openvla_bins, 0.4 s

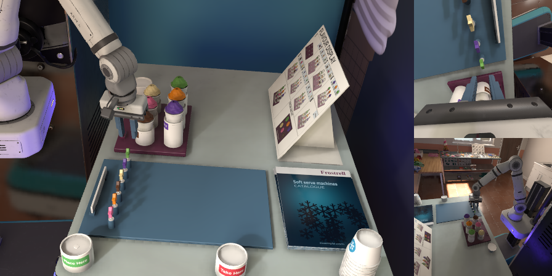R -211 -15 1282, -2 70 71, -98 -15 12, 25. Camera 853, 6 -82 -57

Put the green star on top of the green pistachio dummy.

125 141 129 129 109 116 57
